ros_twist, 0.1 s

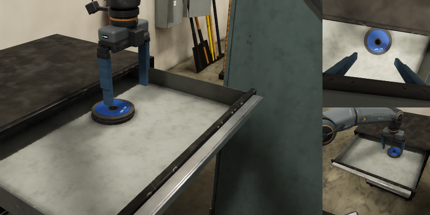R 720 275 87, 1 0 -100, 71 -71 0, 128. Camera -60 342 450, 87 -17 -47, -19 -98 0

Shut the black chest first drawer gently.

twist: {linear: {x: -0.172, y: -0.167, z: 0.019}, angular: {x: 0.00, y: 0.00, z: 0.00}}
gripper: {position: 0.128}
